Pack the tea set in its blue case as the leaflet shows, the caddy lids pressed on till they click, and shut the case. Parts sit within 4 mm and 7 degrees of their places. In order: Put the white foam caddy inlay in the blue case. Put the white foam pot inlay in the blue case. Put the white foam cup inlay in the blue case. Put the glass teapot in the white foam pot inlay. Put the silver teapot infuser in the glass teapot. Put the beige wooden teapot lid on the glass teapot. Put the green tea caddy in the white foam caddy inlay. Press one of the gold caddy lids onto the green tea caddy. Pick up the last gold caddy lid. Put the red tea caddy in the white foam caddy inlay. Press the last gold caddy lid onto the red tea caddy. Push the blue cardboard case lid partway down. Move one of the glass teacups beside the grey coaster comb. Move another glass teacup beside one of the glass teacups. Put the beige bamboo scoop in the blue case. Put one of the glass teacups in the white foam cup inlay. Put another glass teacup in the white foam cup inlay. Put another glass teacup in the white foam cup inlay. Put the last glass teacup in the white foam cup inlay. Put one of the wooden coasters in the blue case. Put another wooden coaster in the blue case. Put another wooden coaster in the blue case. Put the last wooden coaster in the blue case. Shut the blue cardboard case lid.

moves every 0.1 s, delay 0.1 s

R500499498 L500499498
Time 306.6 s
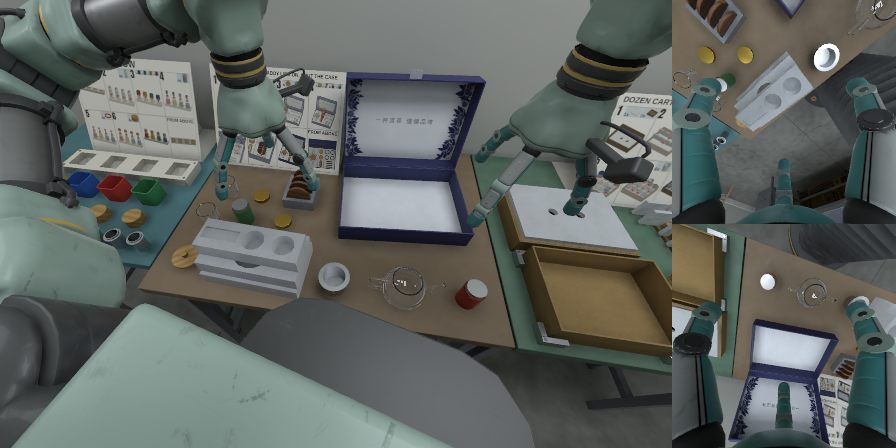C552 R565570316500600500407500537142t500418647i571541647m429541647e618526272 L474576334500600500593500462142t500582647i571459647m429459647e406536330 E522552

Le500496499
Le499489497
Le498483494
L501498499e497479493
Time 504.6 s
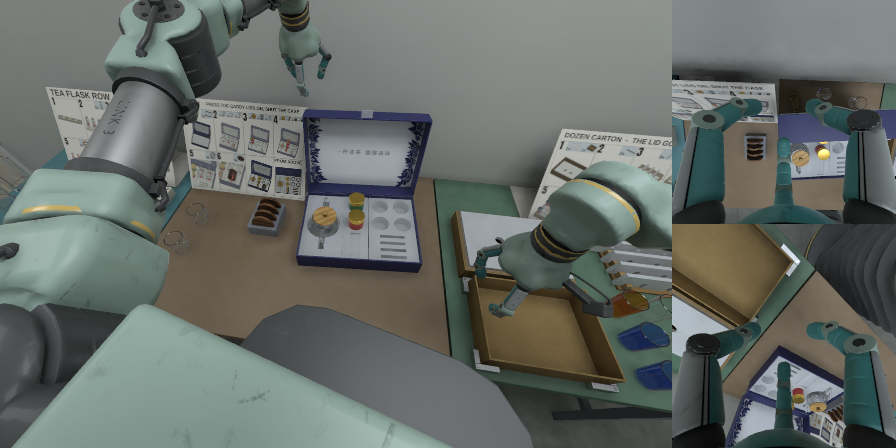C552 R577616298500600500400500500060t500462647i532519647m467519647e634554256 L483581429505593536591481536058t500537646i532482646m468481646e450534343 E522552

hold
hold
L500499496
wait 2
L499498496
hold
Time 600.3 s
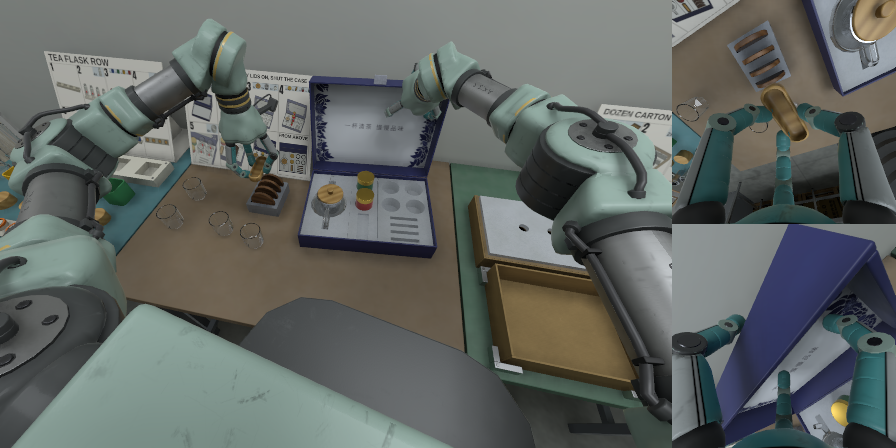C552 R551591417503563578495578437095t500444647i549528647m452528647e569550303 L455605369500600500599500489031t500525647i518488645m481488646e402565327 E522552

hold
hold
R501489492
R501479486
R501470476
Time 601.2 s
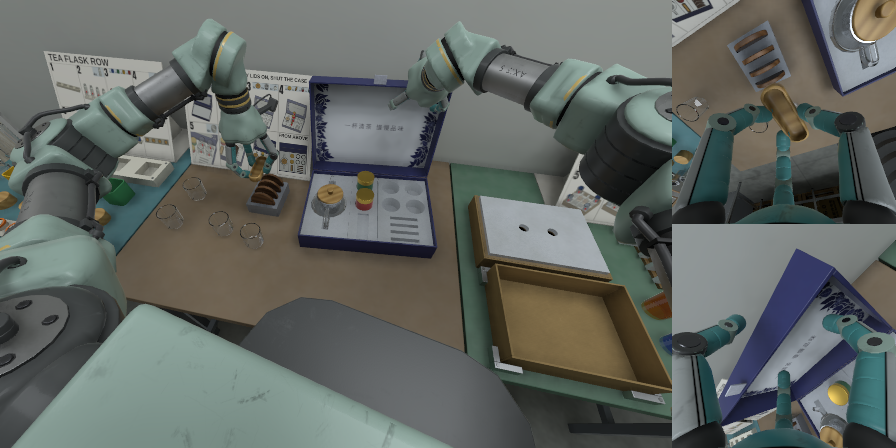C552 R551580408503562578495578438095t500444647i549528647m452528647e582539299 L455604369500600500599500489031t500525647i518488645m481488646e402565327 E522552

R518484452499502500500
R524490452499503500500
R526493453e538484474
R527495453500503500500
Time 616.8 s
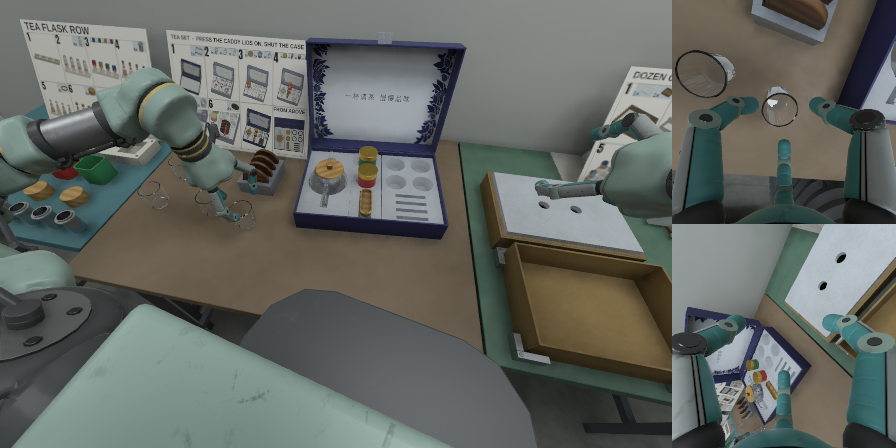C552 R596569324516563576484578439095t500444647i549528647m452528647e639524233 L447609348513598513580482557066t500541647i535480647m464480647e378559306 E522552

L500518499
L500516499
L500512499
L500509499
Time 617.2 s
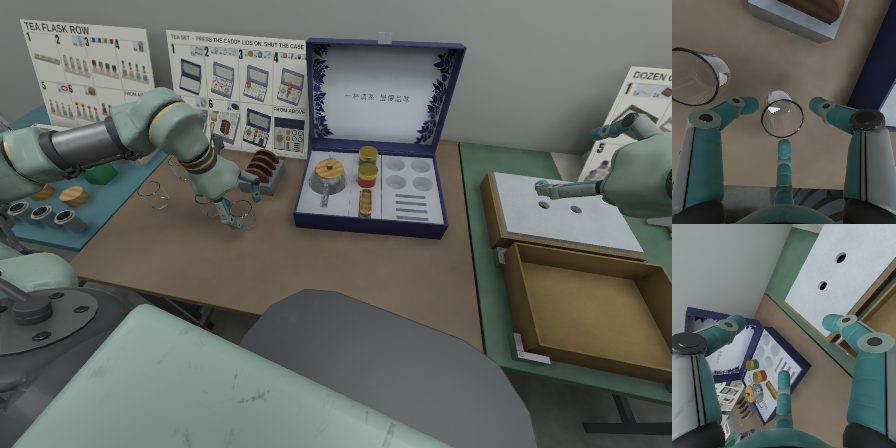C552 R596569324516563576484578439095t500444647i549528647m452528647e639524233 L447616348513598513580482557066t500541647i535480647m464480647e378561305 E522552

hold
hold
hold
hold
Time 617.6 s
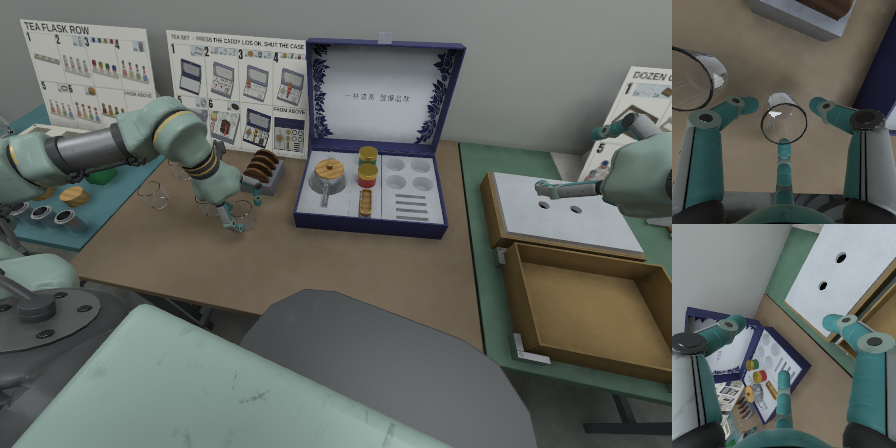C552 R596569324516563576484578439095t500444647i549528647m452528647e639524233 L447619348513598513580481557066t500541647i535480647m464480647e378561305 E522552

Lt500495500i496502500m505503500
hold
Lt500495500i495502500m505503500
Lt500495500i495502500m505503500
Lt500495500i496503500m505503500
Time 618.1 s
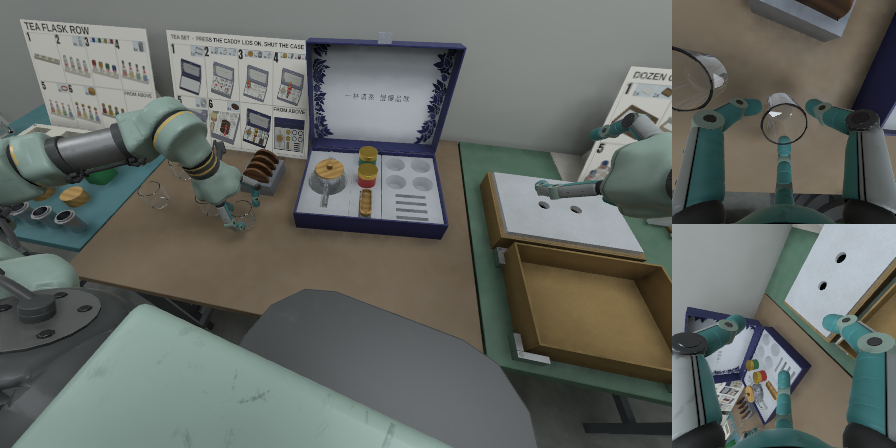C552 R596569324516563576484578439095t500444647i549528647m452528647e639524233 L447619348513598513580481557056t500536647i531482647m469483647e378561305 E522552

Lt500495500i496503500m505503500
Lt500495500i496503500m506503500
Lt500499499i499501499m502501499
Lt500495498i495503498m506503497
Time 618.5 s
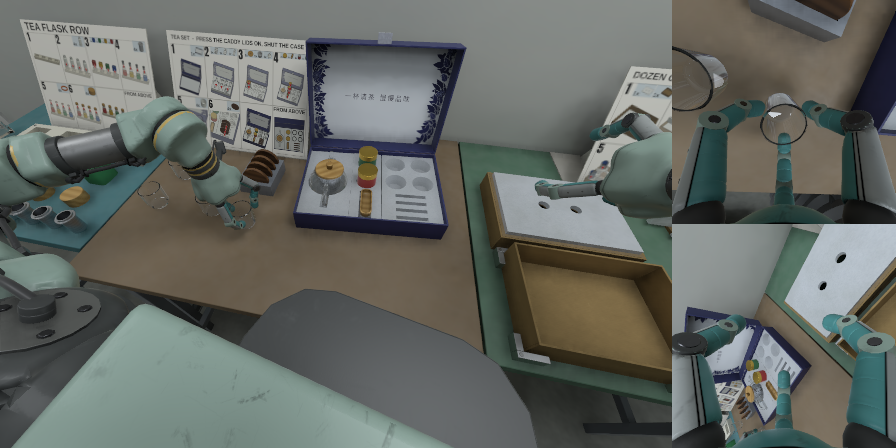C552 R596569324516563576484578439095t500444647i549528647m452528647e639524233 L447619348513598513580481557047t500532647i528484647m473485648e378561305 E522552

Lt500492497i490506496m510506495
Lt500490497i488507496m512507495
Li488507496
Lm511506496
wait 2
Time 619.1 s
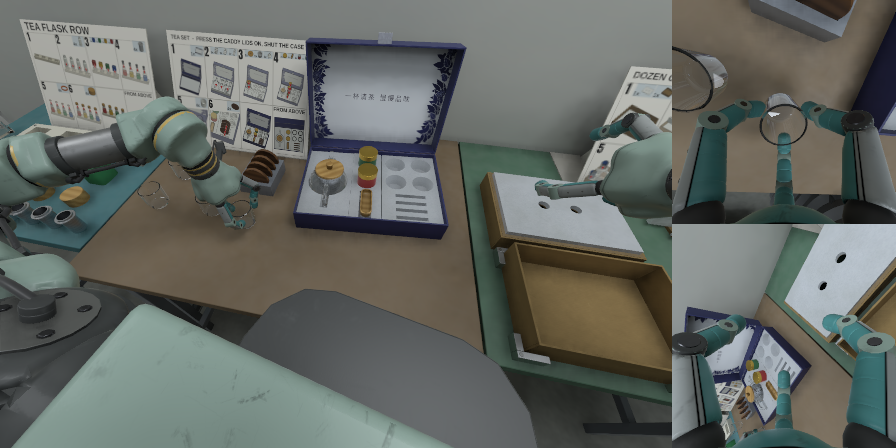C552 R596569324516563576484578439095t500444647i549528647m452528647e639524233 L447619348513598513580481557045t500530646i528484646m474486646e378561305 E522552

L500488499
L500475499
L500460499
L501450499
L507446500
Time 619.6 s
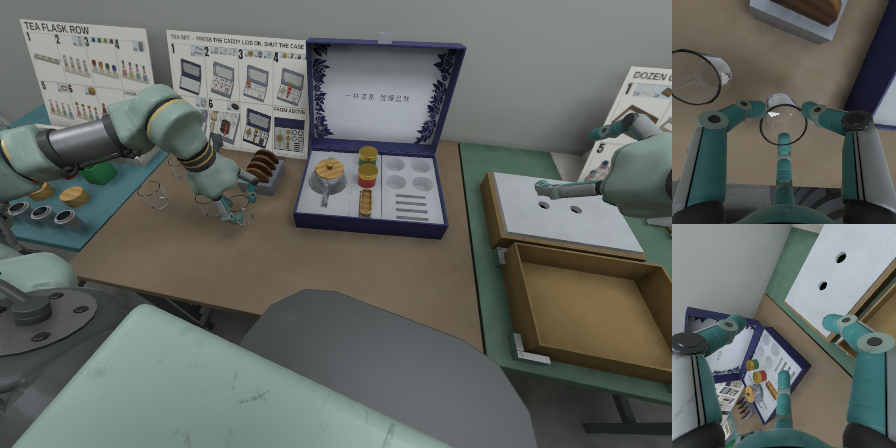C552 R596569324516563576484578439095t500444647i549528647m452528647e639524233 L447612348513598513580481557045t500530646i528484646m474486646e378560305 E522552

L515448501
L530460502
R501499499 L543473503
L552484504
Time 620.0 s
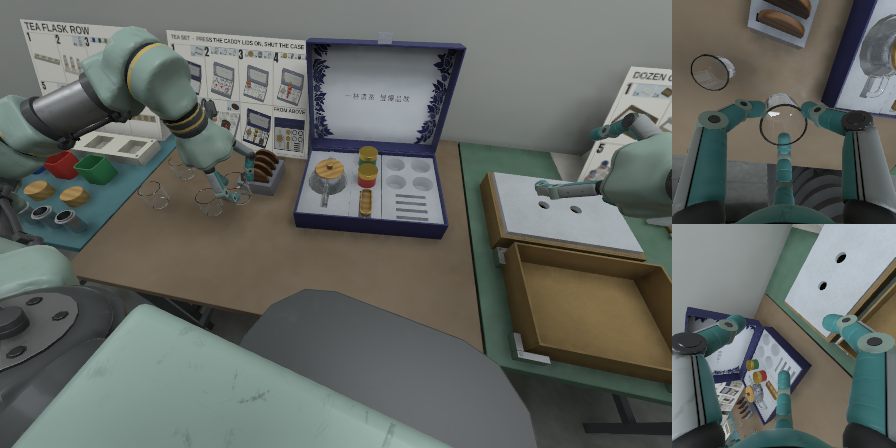C552 R596569324516563576484578439095t500444647i549528647m452528647e639524233 L451596349513598514580481557045t500530646i528484646m474486646e383558312 E522552

L555488504
L556490504
L556490504
L556491504
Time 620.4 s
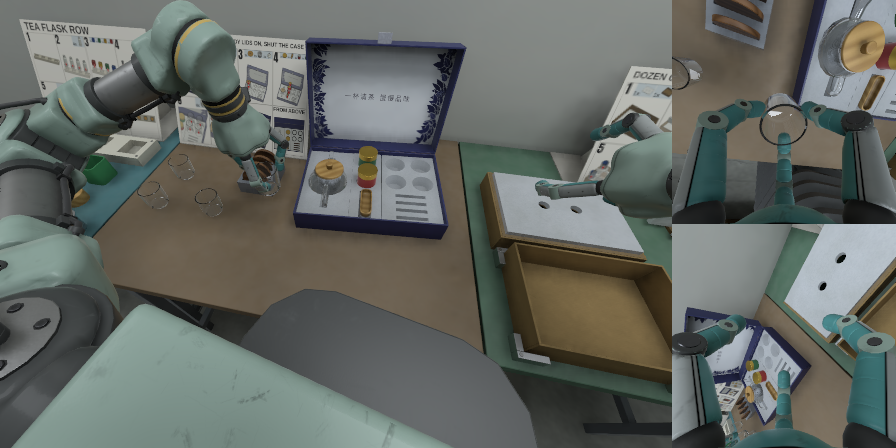C552 R596569324516563576484578439095t500444647i549528647m452528647e639524232 L469591350513598513580482557045t500530646i528484646m474486646e398560326 E522552

L556490504
L556491504
L556491504e553488523
L556493504
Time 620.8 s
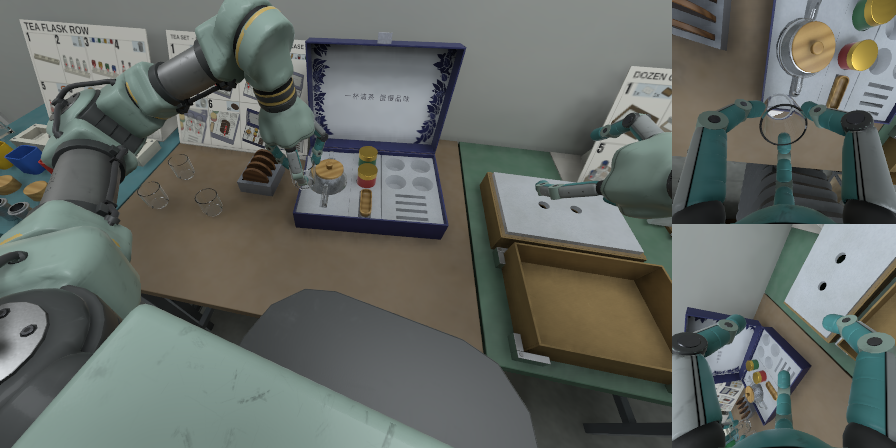C552 R596569323516563576484578439095t500444647i549528647m452528647e639524232 L488589352513598513580482557045t500530646i528484646m474486646e416558337 E522552

L555494505
L555497506
L555498507
L556498507e554490509
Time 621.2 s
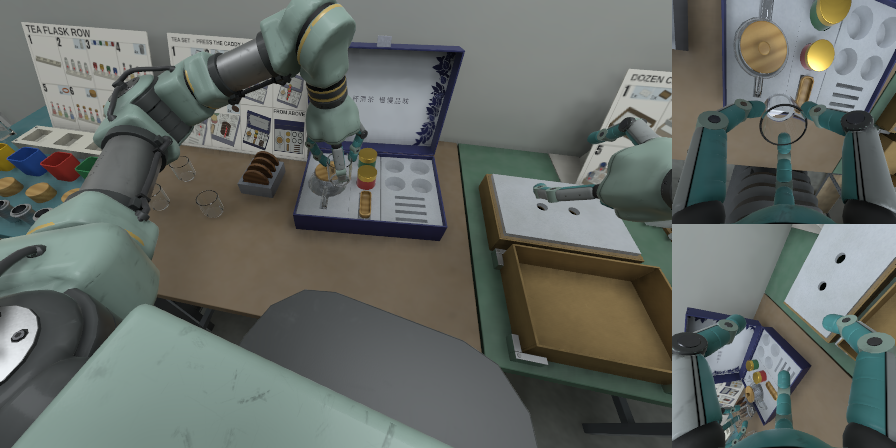C552 R596570323516563576484578439095t500444647i549528647m452528647e639525233 L507589354513598513580482557045t500530646i528484646m474486646e433556343 E522552

L556498507
L556498507
L555498507
L553499510
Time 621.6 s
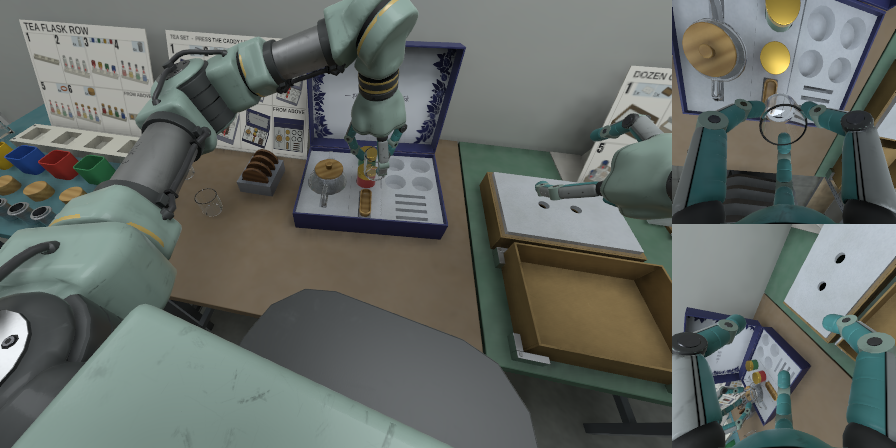C552 R596569323516563576484578439095t500444647i549528647m452528647e638524232 L526587356513598513580482557045t500530646i528484646m474486646e451551345 E522552

L550501516
L544504526
L537507535
L532509541
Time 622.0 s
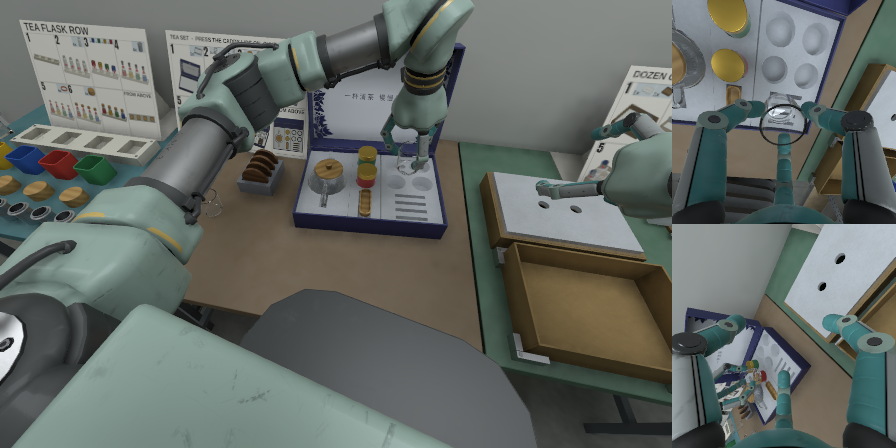C552 R596569323516563576484578439095t500444647i549528647m452528647e638524232 L543588362513598513580482557045t500530646i527484646m474486646e469549344 E522552

L529510544i488508496m511505497
L525514543
L522517541
L515524533
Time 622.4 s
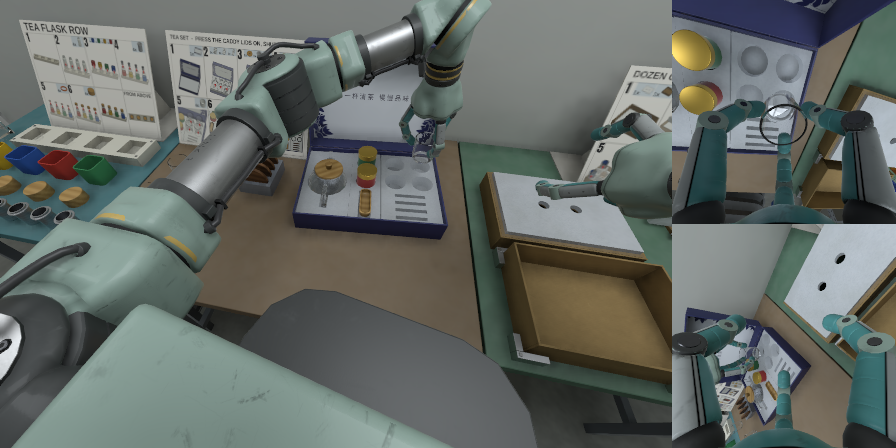C552 R596569323516563576484578439095t500444647i549528647m452528647e638524232 L554592376513598513580482557045t500530646i527484646m475486646e484548340 E522552

L509530524
L503531515
L500527509
L498517504
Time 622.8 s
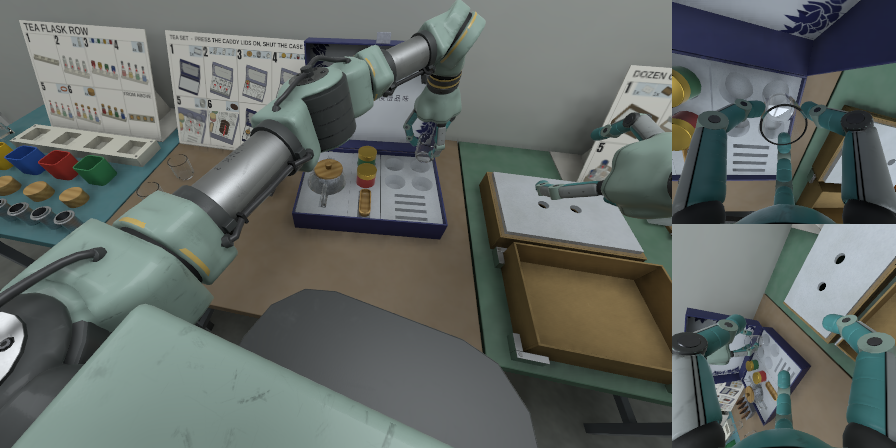C552 R596569323516563576484578439095t500444647i549528647m452528647e638524232 L559601386513598513580482557045t500530646i528484646m475486647e496550334 E522552

L498508501
hold
hold
hold
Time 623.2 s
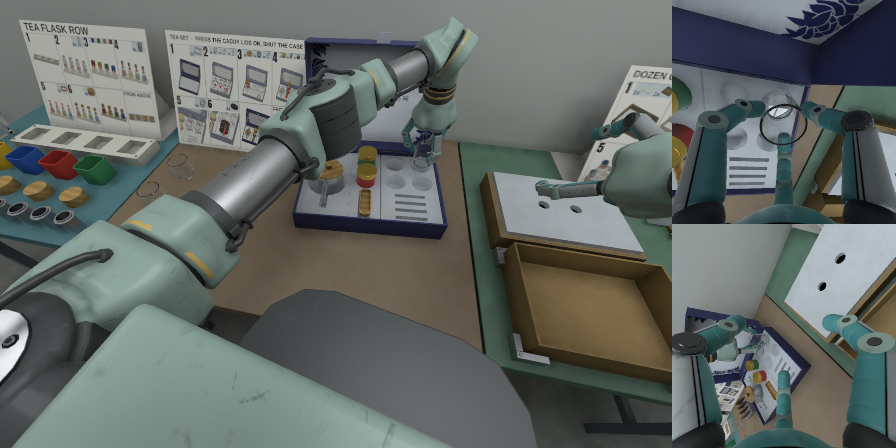C552 R596569323516563576484578439095t500444647i549528647m452528647e638524232 L559606387513598513580482557045t500530646i528484646m475486647e497553333 E522552

hold
hold
L496498498
L495498498
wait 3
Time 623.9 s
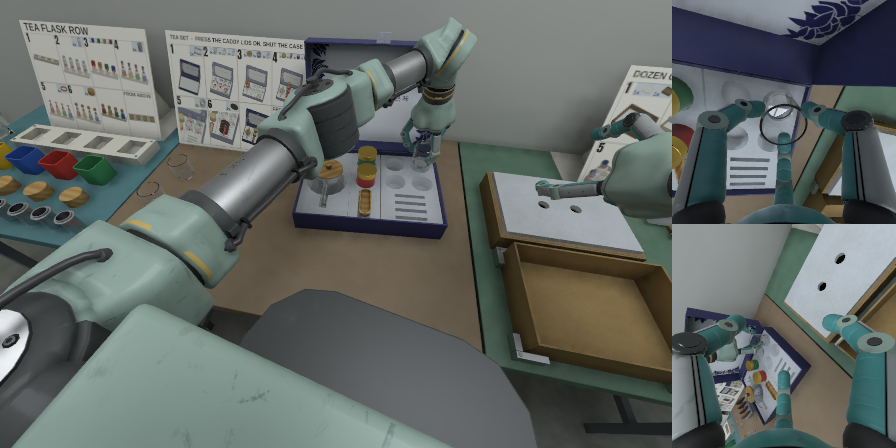C552 R596569323516563576484578439095t500444647i549528647m452528647e638524232 L559606387513598513580482557045t500530646i528484646m475486647e496553334 E522552

hold
L498499497
L498501497
L498504496
L498506497
L498506497
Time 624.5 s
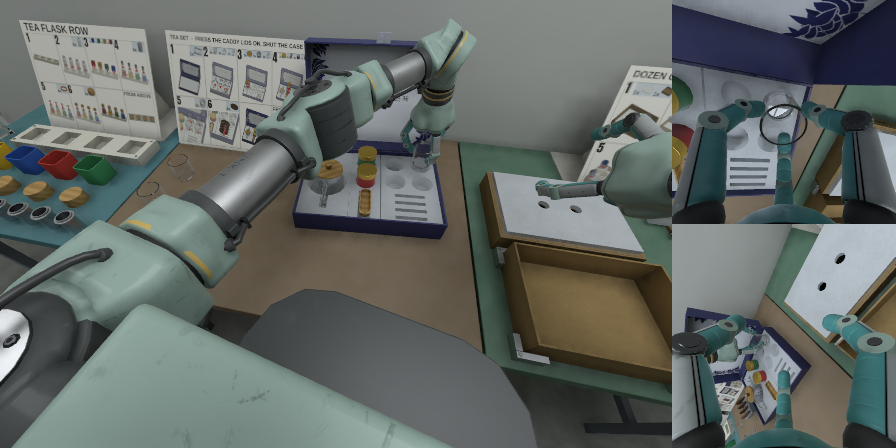C552 R596569323516563576484578439095t500444647i549528647m452528647e638524232 L559606387513598513580482557045t500530646i528484646m475486647e496554334 E522552

L498506498
L498506498
L498506498
L498505498
